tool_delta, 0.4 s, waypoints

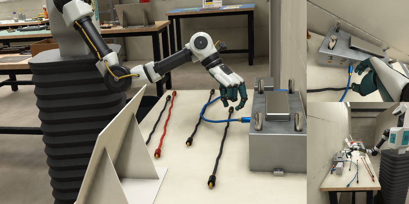R 224 418 1263, -1 100 6, 75 4 -66, 31, tips 15 24 125, 23 69 126, 6 70 125, -10 41 66, -21 39 60. Base. Camera 521, -3 29 96, 100 9 0

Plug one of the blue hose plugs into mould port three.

R507513511485520593501t500500500i500500499m500500500r500500500l500500501 B500500500
